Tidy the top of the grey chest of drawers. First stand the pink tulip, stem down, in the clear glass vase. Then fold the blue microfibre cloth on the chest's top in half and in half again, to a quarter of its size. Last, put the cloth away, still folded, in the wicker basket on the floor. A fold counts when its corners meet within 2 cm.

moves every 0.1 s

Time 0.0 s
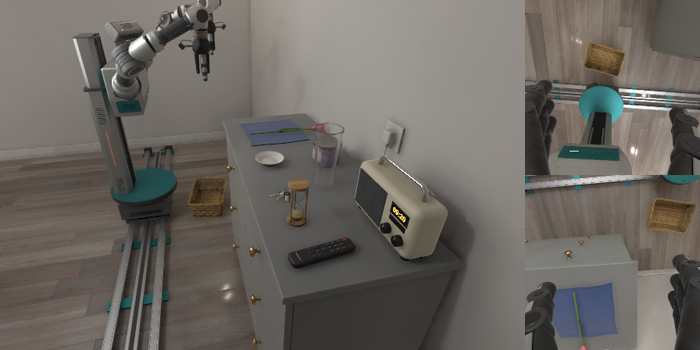C531 R437575600500600500478500597126t500425645i523574647m500574647r477574647e370554569 L429566711500600500523500403126t500576645i523426647m500426647r477426647e365535758

hold
B500498501
B500492504
B500484509
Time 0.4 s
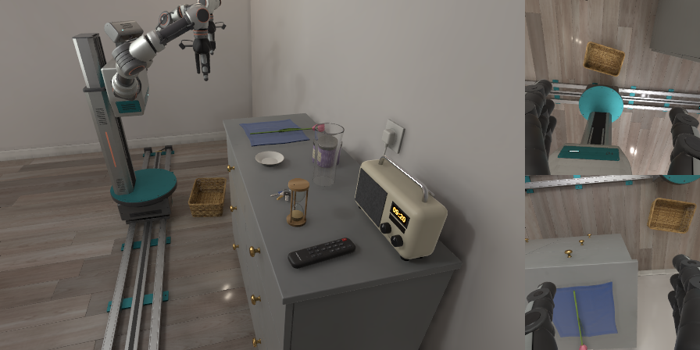C531 R438574600500600500477500597126t500425645i523574647m500574647r477574647e371554568 L429566710500600500523500403126t500576645i523426647m500426647r477426647e365535757

B500476514
B499469518
B499462522
B499456526
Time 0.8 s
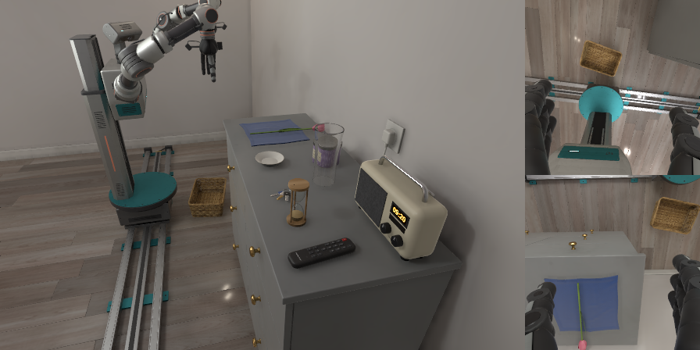C531 R447574594500600500471500596126t500425645i523574647m500574647r477574647e380554559 L431566704500600500529500404126t500576645i523426647m500426647r477426647e365535748

B497450529
B495444532
B493439534
B492436537
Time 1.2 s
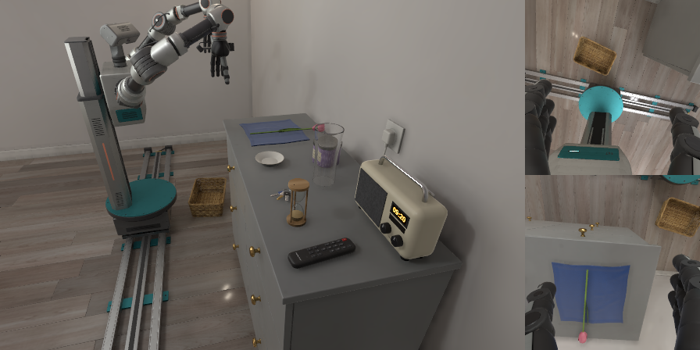C531 R460575584500600500462500592126t500425645i523574647m500574647r477574647e397554544 L434566692500600500538500408126t500576645i523426647m500426647r477426647e363535730

B490434538
B487432539
B485431540
B483432540
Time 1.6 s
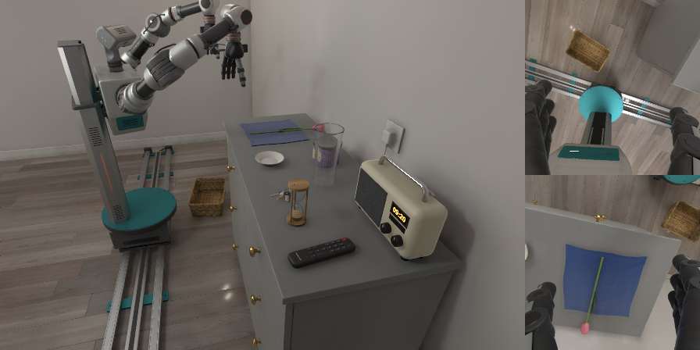C531 R475575573500600500451500587126t500425645i523574647m500574647r477574647e417554526 L436566677500600500549500413126t500576645i523426647m500426647r477426647e361535707

B481434539
B480436538
B479439536
B478444534
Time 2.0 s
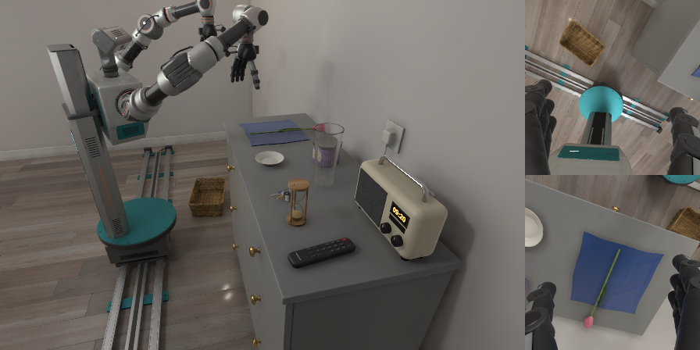C531 R487575564500600500441500581126t500425645i523574647m500574647r477574647e436554510 L436566662500600500559500419126t500576645i523426647m500426647r477426647e359535683

B478449532
B480454529
B481460526
B483466522
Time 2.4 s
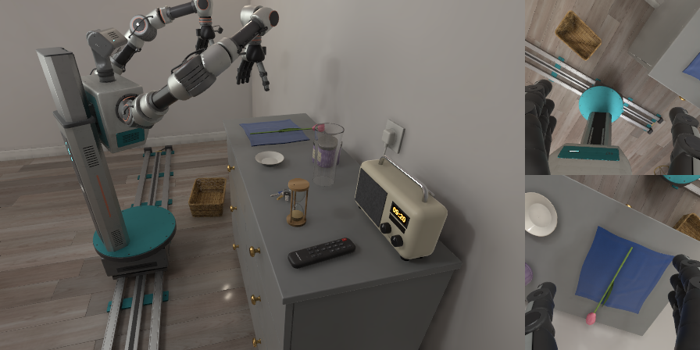C531 R494575557500600500434500575126t500425645i523574647m500574647r477574647e448554499 L435566651500600500566500425126t500576645i523426647m500426647r477426647e356535665

B486473518
B489480513
B493486509
B496493505
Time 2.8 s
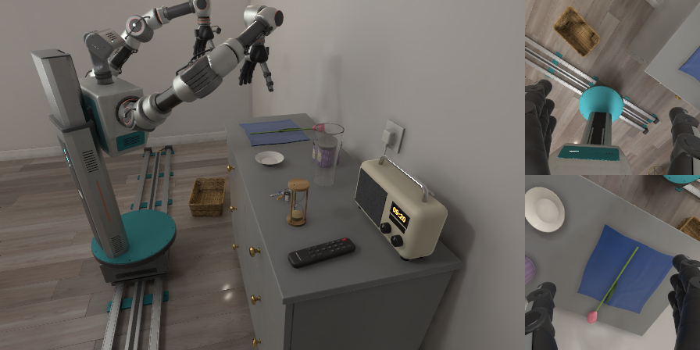C531 R497575555500600500432500573126t500425645i523574647m500574647r477574647e454554494 L434566646500600500568500427126t500576645i523426647m500426647r477426647e355535655

hold
hold
hold
hold
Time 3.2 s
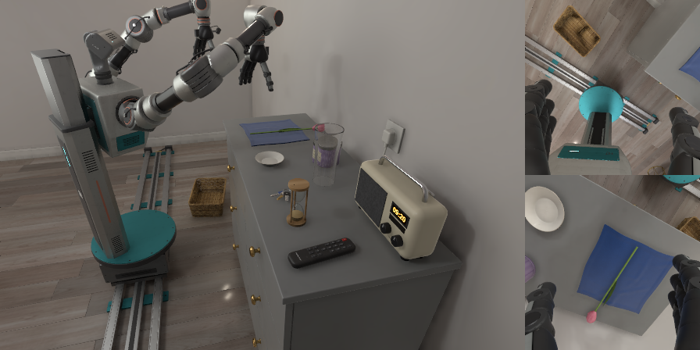C531 R497575555500600500432500573126t500425645i523574647m500574647r477574647e454554494 L434566647500600500569500427126t500576645i523426647m500426647r477426647e355535655

hold
hold
hold
R501500501500499500500 L500500501t500499500i500501500m500501500r500501500
R505502503500494500500t500506500i500494500m500494500r500494500 L498503505500497500500t500494500i500506500m500506500r500506500
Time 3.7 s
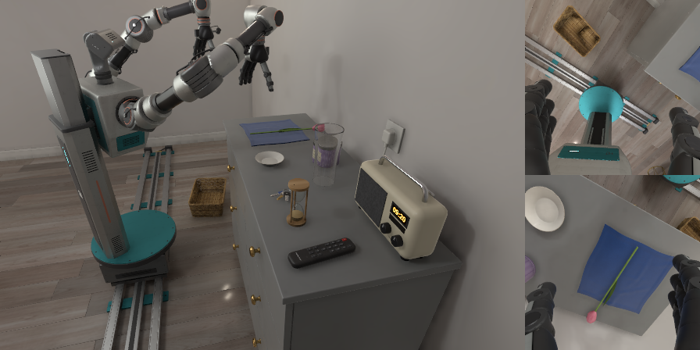C531 R497575555500600500431500573126t500425645i523574647m500574647r477574647e455554494 L434566647500600500569500427126t500576645i523426647m500426647r477426647e355535655

R511505505499488500500t500511500i500489500m500489500r500489500 L495505511500493500500t500488500i500512500m500512500r500512500e493500514
R518508509499481500500t500511500i500489500m500489500r500489500e510504514 L491507517500489500500t500488500i500512500m500512500r500512500e489499519
R524510513498475500500t500509499i500490499m500490499r500490499 L489510522500486500500t500490500i500511500m500511500r500511500
R528512514498471500500t500507499i500489499m500489499r500489499 L487512527500484500500t500493500i500511500m500511500r500511500
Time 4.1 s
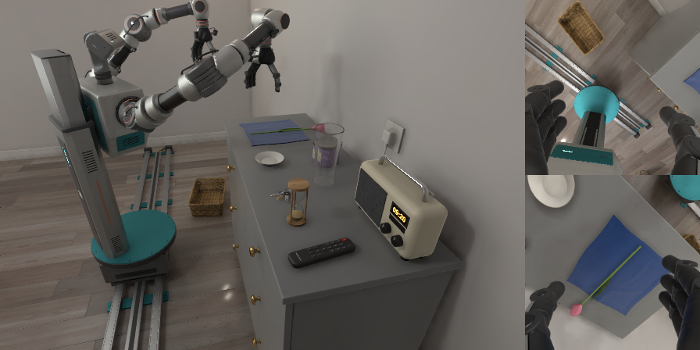C531 R504578559500600498414501551107t500436645i523561647m500561647r477561647e458555500 L431570653500600500579500439106t500563645i523440647m500440647r477440647e350534662

R529512515498469499500t500506500i500489500m500489500r500489500 L485514531500481500500t500495500i500511500m500511500r500511500
R529513516499468499500t500506500i500488500m500488500r500488500 L484515533500480500500t500494500i500511500m500511500r500511500e481500526
R529513516499468499500t500507500i500487500m500487500r500487500 L484515533500480500500t500493500i500511500m500511500r500511500e481502526
R530513515498468499500t500508500i500488500m500488500r500488500 L484515533500480500500t500492499i500511500m500511500r500511500e481503525
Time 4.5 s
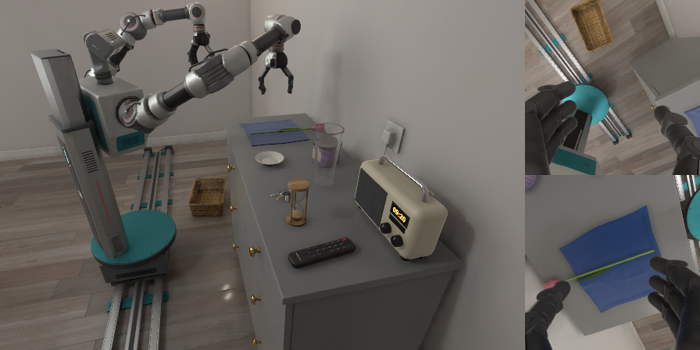C531 R517584566501600496400501505087t500443645i523547647m500547647r477547647e463556512 L424576667500600500593500464087t500557646i523453647m500453647r477453647e341533673

R529513514498468499500t500509500i500488500m500488500r500488500 L484514533500479500500t500491499i500511500m500511500r500511500e482506526
R527514514499468499500t500510499i500488500m500488500r500488500 L483514533500479501500t500490500i500512500m500512500r500512500e483508526
R526515514499468498500t500510500i500488500m500488500r500488500 L483515533500480501500t500490500i500512500m500512500r500512500e484510526
R526517513499468498500t500511500i500488500m500488500r500488500 L484515532500480500500t500490500i500512500m500512500r500512500
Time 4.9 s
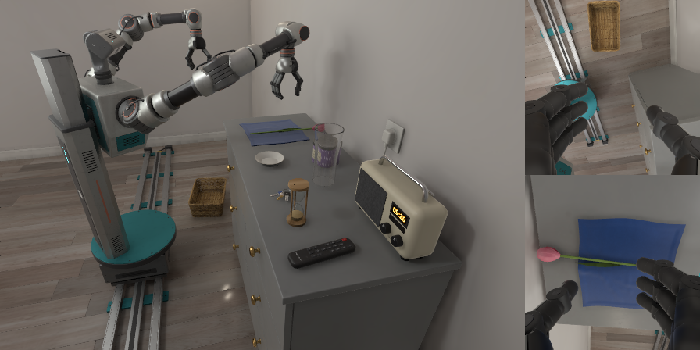C531 R529590572503600495409501458063t500452645i523533647m500533647r477533647e466558524 L416582682500600500600500495064t500547645i523466647m500466647r477466647e333537684

R525518512498468499500t500511500i500488500m500488500r500488500 L484515532500479500500t500490500i500506500m500506500r500506500e483510521
R523520511499469499500t500511500i500495500m500495500r500495500 L484515533500479500500t500489500i500505500m500505500r500505500e484512521
R521522511499469499500t500512500i500495500m500495500r500495500 L484515533500480500500t500488500e484511519
R519524509499468498500t500512500 L484515533500480501500t500492500i500501500m500501500r500501500e485513520
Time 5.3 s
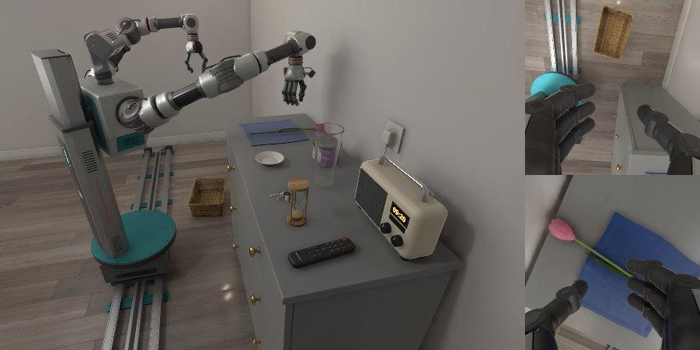C531 R539599577506600495439500421042t500464645i523524647m500524647r477524647e470564534 L409589696500600500596500527045t500536645i523473647m500473647r477473647e326541693

R516526507500468498500t500512500 L484514532500480501500t500497499i500503499m500503499r500503499e486513519
R513529506500468499500t500502500i500498500m500498500r500498500 L484514532500480500500t500498500i500500499m500500499r500500499e485509514
R511532505500468500500t500504498i500496499m500496499r500496499 L485514530500481500500t500498500i500501500m500501500r500501500e486511513
R509531504501470500500t500505500i500499500m500499500r500499500 L487512526500484500500t500493499i500502500m500502500r500502500e489513514
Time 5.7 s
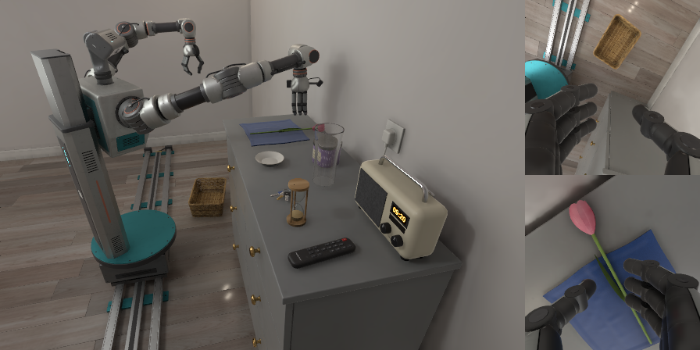C531 R545612580508600498484499401031t500472645i523521646m500521646r477521646e472571536 L401595710500600499584500554039t500532645i523475646m500475646r477475646e319546700

R508528504501474499500t500505499i500499500m500499500r500499500 L490509521501487500500t500490497i500504499m500504499r500504499e492510511
R506520502500481499500t500501500i500501500m500501500r500501500 L492507515501490500500t500499500i500499500m500499500r500499500e494505506
R504513501500487500500t500501500 L494505510500493500500t500500501
R501506501t500501500i500501500m500501500r500501500 L497502506
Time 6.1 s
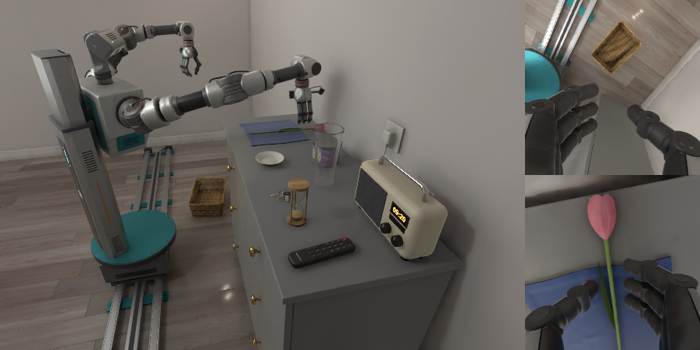C531 R547621581508600501515500401027t500476645i523520646m500520646r477520646e474575535 L398599717500600500574500567033t500527644i523476646m500476646r477476646e316550704

R500502500
L500500500
hold
R501500500
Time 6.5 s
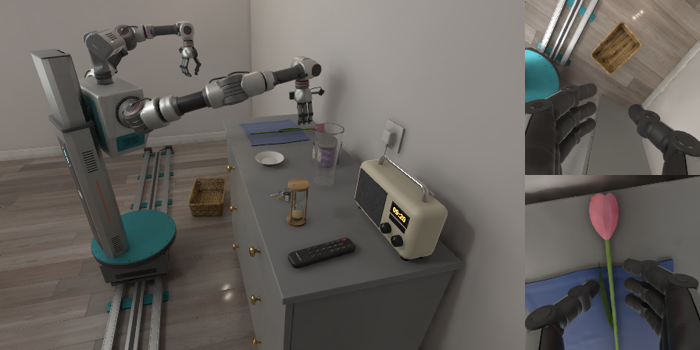C531 R547621581509600501516500401026t500477644i523520646m500520646r477521646e474576535 L398599717500600500574500567035t500527645i523474646m500474646r477474646e316550704

R506503502
R511507504
R510513504
R507517503
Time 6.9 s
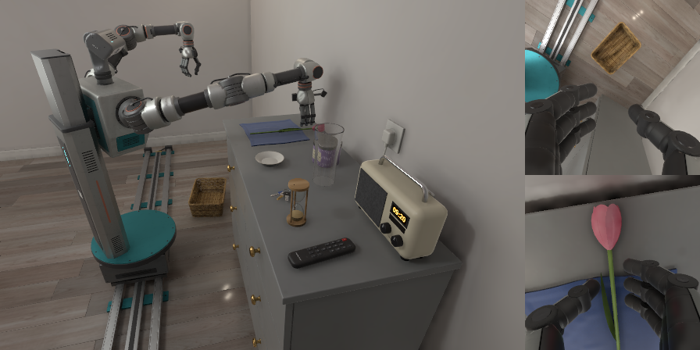C531 R551624583508600501516500401026t500477644i523520646m500521646r477521646e474579541 L398599718500600500574500567035t500527645i523474646m500474646r477474646e316550704

R503516501500501499500
R501513500
R500507499
hold
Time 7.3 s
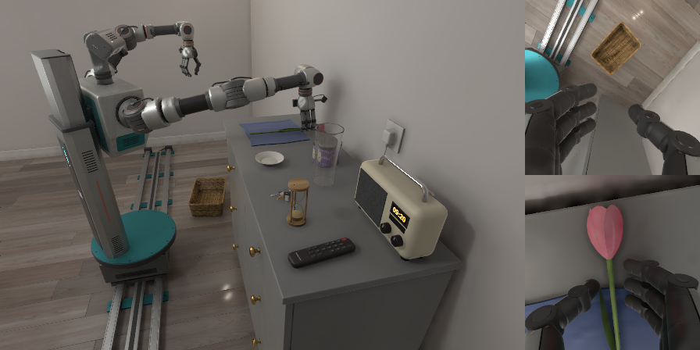C531 R552630583509600501515500401026t500477644i523520646m500521646r477521646e475581540 L398599717500600500574500567035t500527645i523474646m500474646r477474646e316550704

hold
R500499500
R500500500
R500502500
R500505500
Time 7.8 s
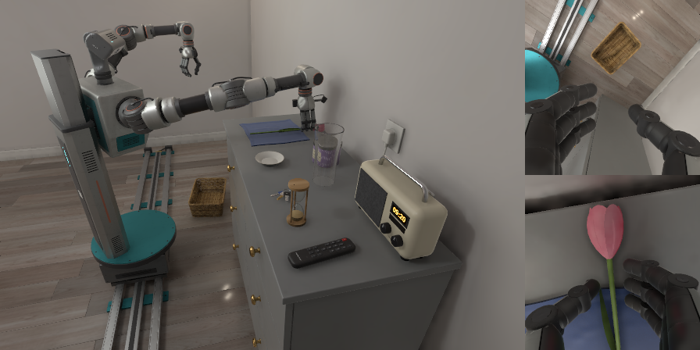C531 R552630583509600501515500401026t500477644i523520646m500521646r477521646e475581540 L398599718500600500574500567035t500527645i523474646m500474646r477474646e316550704

R500506500
R500506500
R500505500
R500506500
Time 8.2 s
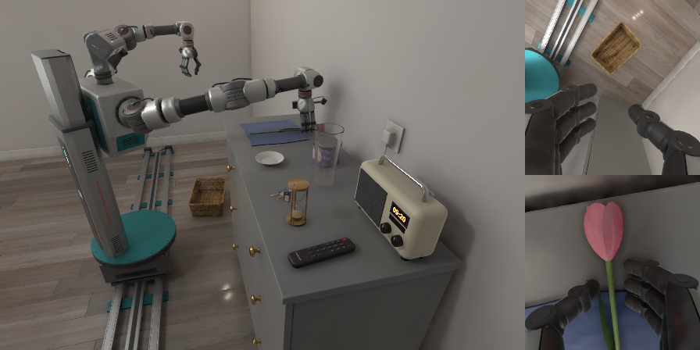C531 R552632583509600501515500401026t500477644i523520646m500521646r477520646e475582539 L397599717500600500574500567035t500527645i523474646m500474646r477474646e316550704

R500500500
R501499501
Rr500502501
Rr500502501
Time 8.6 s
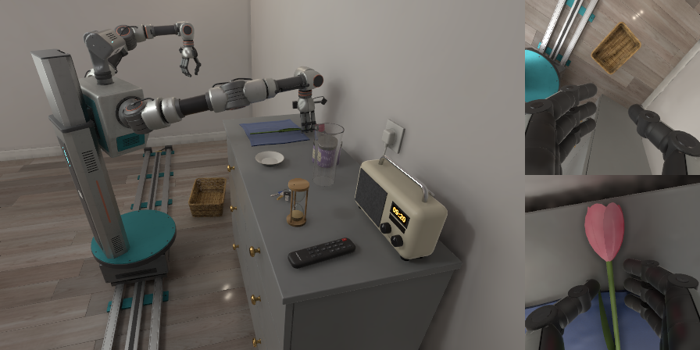C531 R552632583509600501515500401026t500477644i523520646m500521646r477520646e475582540 L398599718500600500574500567035t500527645i523474646m500474646r477474646e316550704

hold
Rr500502501
Rt500503500i500496500m500496500r500497500
R500501500t500504500r500496500
Ri500496500m500496500r500496500
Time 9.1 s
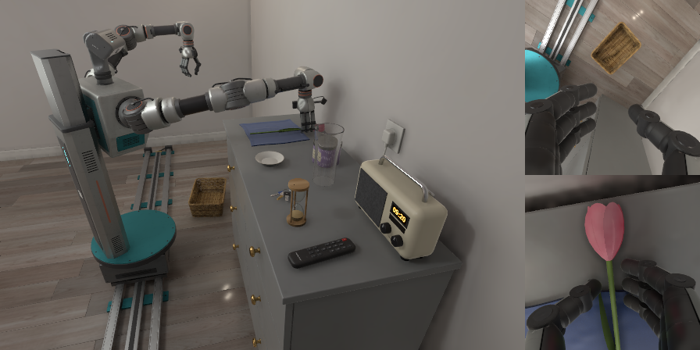C531 R552632583509600501515500401021t500479644i523518646m500518646r477518646e475582540 L398599717500600500574500567035t500527645i523474646m500474646r477474646e316550704

Rt500504500i500496500m500496500r500496500
Rt500504500i500496500m500496500r500496500
Rt500504500i500496500m500496500r500496500
Rt500504500i500496500m500496500r500496500
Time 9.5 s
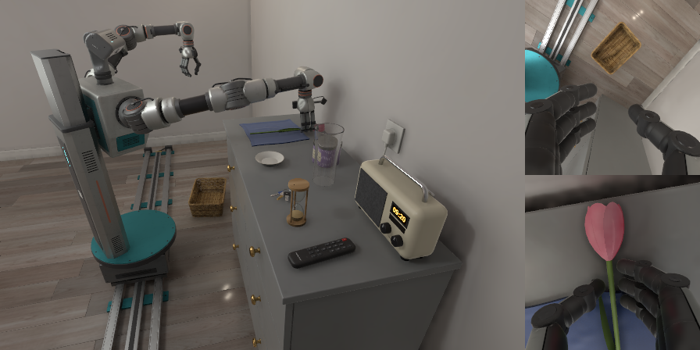C531 R552632583509600501515500401012t500483644i523513646m500513646r477514646e475582540 L398599717500600500574500567035t500527645i523474646m500474646r477474646e316550704

Rt500504500i500496500m500496500r500496500
Rt500504500i500496500m500496500
Rt500504500i500495500m500495500r500496500
Rt500504500i500495500m500495500
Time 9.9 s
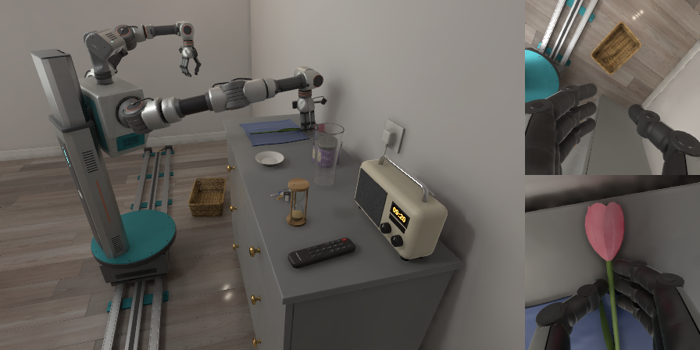C531 R552632583509600501515500401004t500487645i523509647m500509647r477510646e475582540 L398599717500600500574500567035t500527645i523474646m500474646r477474646e316550704

Rt500501500i500495500m500495500r500497500
Rt500499500i500499500m500501500r500496501
Ri500501500m500501500
Rr500499501
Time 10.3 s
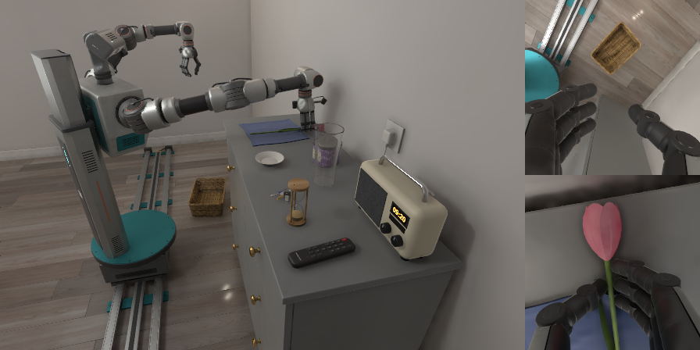C531 R552632583509600501515500401005t500486645i523508647m500509647r477508647e475582539 L397599717500600500574500567035t500527645i523474646m500474646r477474646e316550704

Rt500505498i500497499m500496499r500500499
Rt500509497i500494498m500494498r500498498
Rt500512495i500492497m500492497r500496497
hold
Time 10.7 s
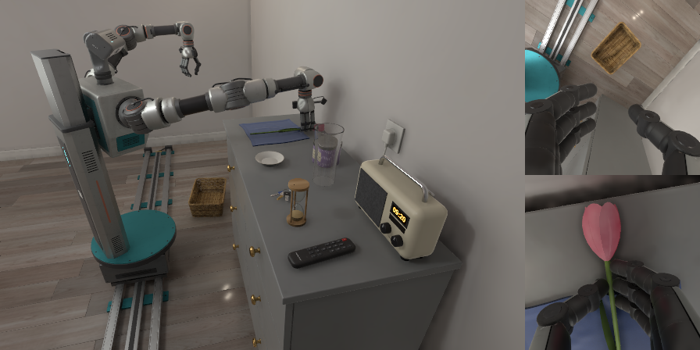C531 R552632583509600501515500401002t500488644i523506646m500507647r477508646e475582540 L398599717500600500574500567035t500527645i523474646m500474646r477474646e316550704

R500502500t500510496r500496499
hold
hold
R501502500
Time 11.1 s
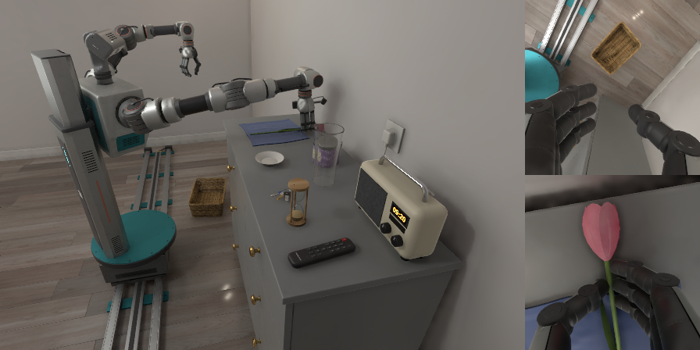C531 R552632583509600501515500401001t500488644i523506646m500507647r477508646e475582539 L397599717500600500574500567035t500527645i523474646m500474646r477474646e316550704

hold
hold
hold
R500494500
R500485500
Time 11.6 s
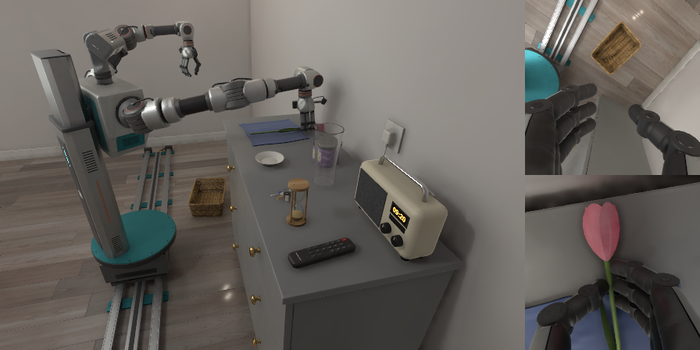C531 R552631583509600501515500401001t500488644i523506646m500507647r477508646e475582540 L398599717500600500574500567035t500527645i523474646m500474646r477474646e316550704

R498472500
R496461500501500499500
R496453501502498496500
R497449501503497493500
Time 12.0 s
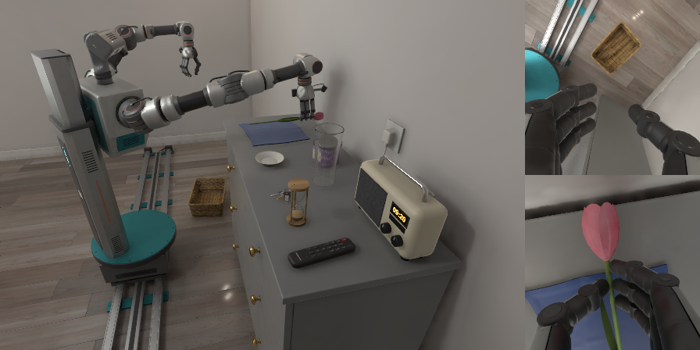C531 R551615583512599503516501401001t500488644i523506646m500507647r477508646e473575540 L398599718500600500574500567035t500527645i523474646m500474646r477474646e316550704

R498448502504497490500
R499448504505497488500
R499448504505497487500
R499449504505496487500
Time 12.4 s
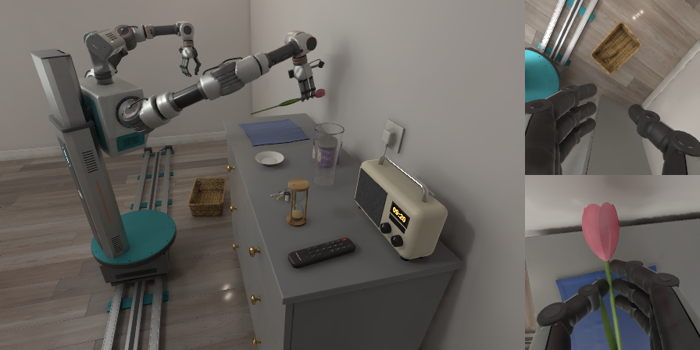C531 R550592584528595511521505402001t500488644i523506646m500507647r477508646e470564533 L398599717500600500574500567035t500527645i523474646m500474646r477474646e316550704

R499449505506496487500
R499449505506496486500
R499449504505496486500
R499448504506496486500
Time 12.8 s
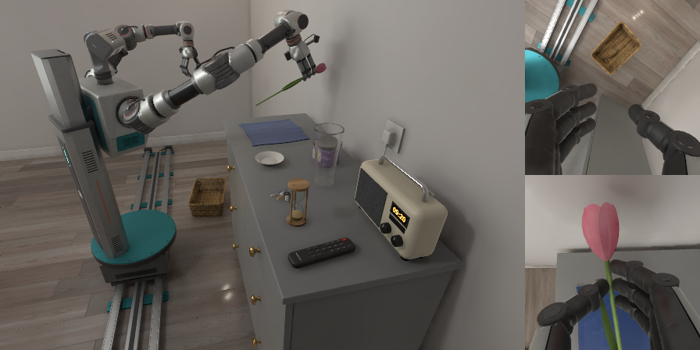C531 R550570587546586521529508405001t500488644i523506646m500507647r477508646e465556527 L398599717500600500574500567035t500527645i523474646m500474646r477474646e316550704

R499449505506496486500e489482493
R500450506506496486500
R500449507506495484500
R501450507507495483500
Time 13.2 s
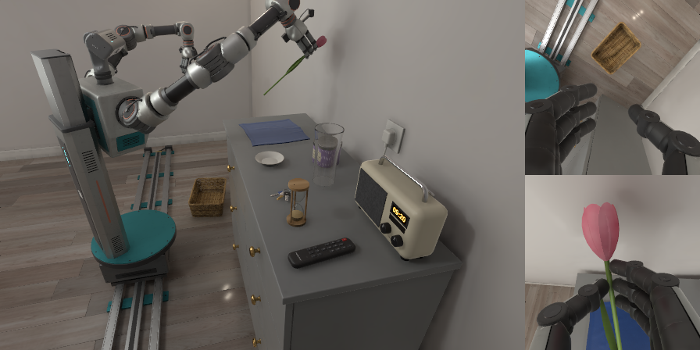C531 R550547589561572532537510408001t500488644i523506646m500507647r477508646e461549525 L398599718500600500574500567035t500527645i523474646m500474646r477474646e316550704

R501451509508495482500
R502452511509494480500
R504458513509494479500
R505465514509494478500
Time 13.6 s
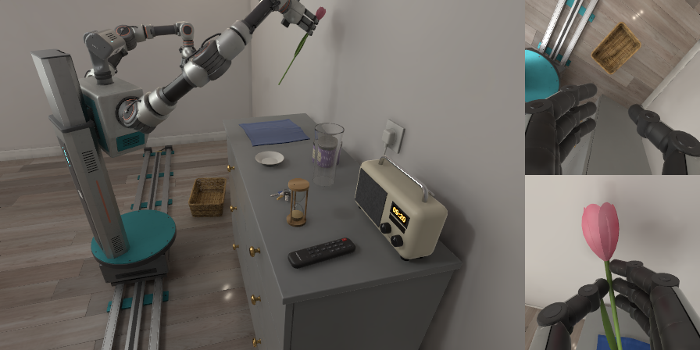C531 R551526595575548546548509413001t500488644i523506646m500507647r477508646e459547522 L397599717500600500574500567035t500527645i523474646m500474646r477474646e316550704

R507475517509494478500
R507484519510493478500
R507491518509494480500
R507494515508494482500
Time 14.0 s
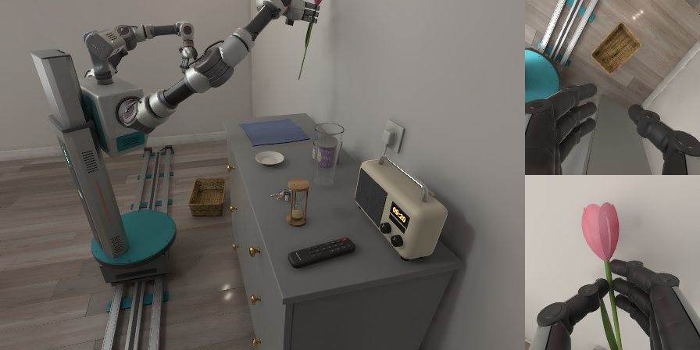C531 R554516602580516557557504418001t500488644i523506646m500507647r477508646e462552516 L398599717500600500574500567035t500527645i523474646m500474646r477474646e316550704

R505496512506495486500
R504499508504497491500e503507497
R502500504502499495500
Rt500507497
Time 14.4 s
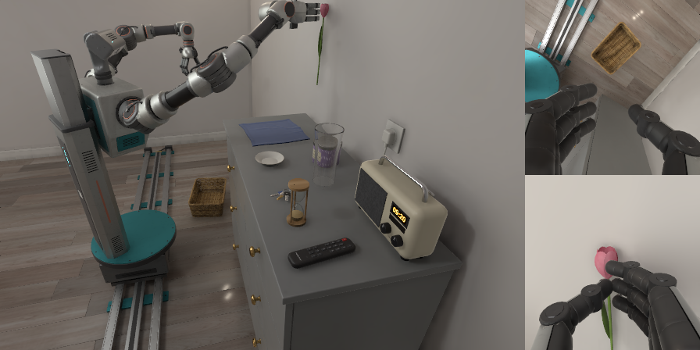C531 R556514606579500562562500421000t500492643i523501644m500505646r477505645e463556515 L398599718500600500574500567035t500527645i523474646m500474646r477474646e316550704

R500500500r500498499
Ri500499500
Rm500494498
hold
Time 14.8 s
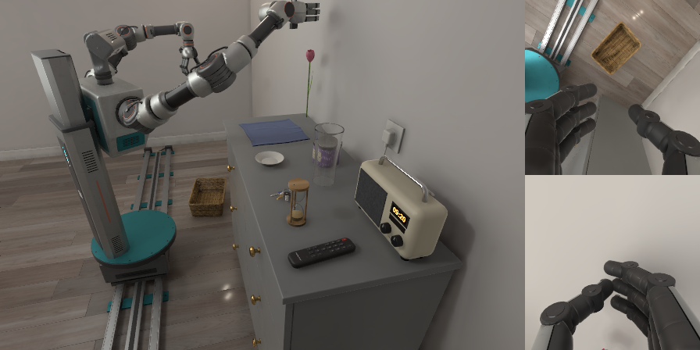C531 R556514606579500562562500421000t500493643i523500644m500506646r477503644e463556515 L398599717500600500574500567035t500527645i523474646m500474646r477474646e316550704

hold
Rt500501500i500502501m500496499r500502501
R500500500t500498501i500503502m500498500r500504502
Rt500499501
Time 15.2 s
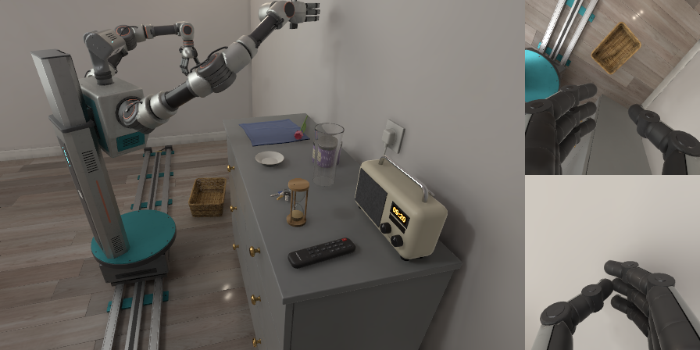C531 R556514606579500562562500421000t500492643i523501645m500506647r477505645e463556515 L398599717500600500574500567035t500527645i523474646m500474646r477474646e316550704

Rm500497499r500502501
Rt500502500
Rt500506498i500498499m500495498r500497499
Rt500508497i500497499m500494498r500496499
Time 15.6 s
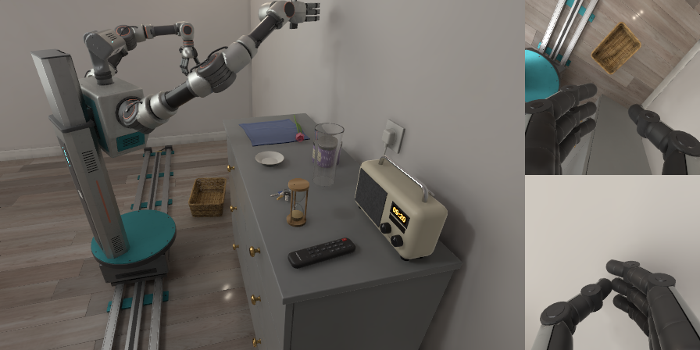C531 R556514606579500562562500421000t500491644i523502646m500506647r477506646e463556515 L398599717500600500574500567035t500527645i523474646m500474646r477474646e316550704

Rt500501500i500499500m500497499r500499500
R499502499501501501500i500501500r500501500
R497509497502504504500t500496500i500507501m500501499r500506501
R495518495504509509500t500491500i500513501m500508499r500511501
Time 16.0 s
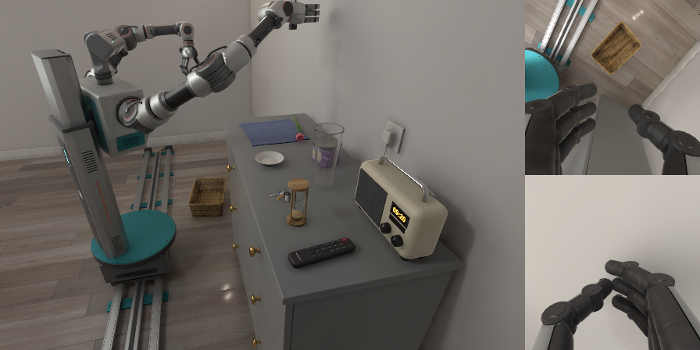C531 R555516606580501559559503420000t500491644i523503646m500506647r477506646e463555514 L398599718500600500574500567035t500527645i523474646m500474646r477474646e316550704

R492529492507514514500t500489500i500515501r500513501
R489536489509518518500t500491501i500512501m500511501
R488540487510520520500m500508500e495493497
R489542486511522521500m500505500e499497503
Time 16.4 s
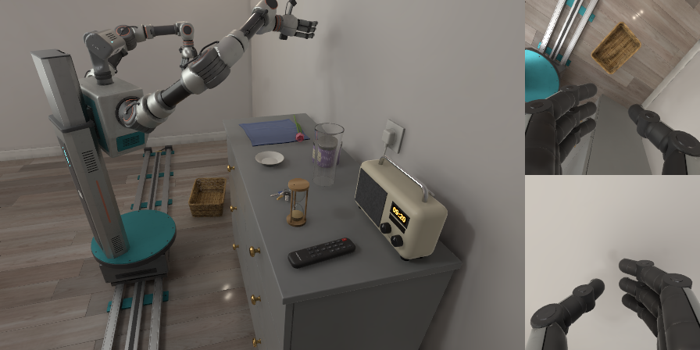C531 R551531601591515540535525410017t500481645i523517647m500516647r477518647e459551510 L397599717500600500574500567035t500527645i523474646m500474646r477474646e316550704

R490544486511522522500
R490544488510522523500
R490544488510522523500
R491544488511522522500
